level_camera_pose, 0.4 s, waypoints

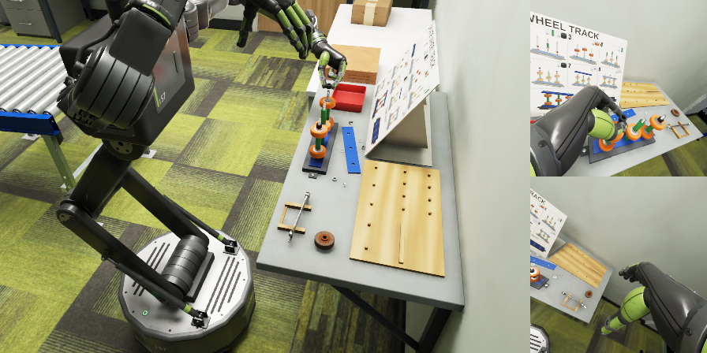R 4 318 708, 0 100 0, 96 0 -27, 96, tips 15 -12 123, 21 106 124, 4 106 125, -13 107 122, -28 104 102. L 170 624 1101, -22 57 -79, -96 0 27, 3, tips 15 -34 125, 16 -60 126, 7 -44 65, -10 -42 59, -22 -41 53. Base. Camera 1599, -2 67 75, 100 3 0
R501579427500600500596500473096t500500500i500500500m500500500r500500500l500500500 L542656525478557421404500527003t500500500i500500500m500500500r500500500l500500500 B500500500

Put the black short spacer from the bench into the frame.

L542657526478558421404500527000t501492498i501508497r501501500l501500500
